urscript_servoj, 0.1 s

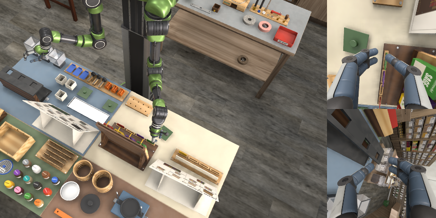R joints 40 -6 126 0 -100 0, 443 -527 1057, 66 -55 -50, 38 -32 86, 32, tips 0 -25 145, 12 23 146, -12 24 147. L joints 35 -2 104 17 -67 140, 445 463 903, -3 14 -99, 100 1 -3, 16, tips 0 17 145, 12 -16 147, -12 -16 147. Torso joints 726. Base. Camera 1132 732 2602, -46 -17 -87, -48 88 8
servoj([0.7045, -0.0979, 2.1981, 0.0062, -1.7523, -0.0057]) # right
rq_move(191) # right
set_thumb([0.000, -0.025, 0.145]) # right
set_index([0.012, 0.023, 0.146]) # right
set_middle([-0.012, 0.024, 0.147]) # right
servoj([0.6145, -0.0356, 1.8167, 0.2961, -1.1636, 2.4505]) # left
rq_move(224) # left
set_thumb([0.000, 0.017, 0.145]) # left
set_index([0.012, -0.016, 0.147]) # left
set_middle([-0.012, -0.016, 0.147]) # left
set_torso([0.726])
set_base([0.000, 0.000, 0.0000])

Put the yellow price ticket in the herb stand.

servoj([0.7034, -0.0972, 2.1975, 0.0052, -1.7526, -0.0046]) # right
set_thumb([0.000, -0.025, 0.146]) # right
servoj([0.8458, 0.1146, 1.6519, 0.5328, -1.2838, 2.2752]) # left
set_base([0.000, 0.000, -0.0002])
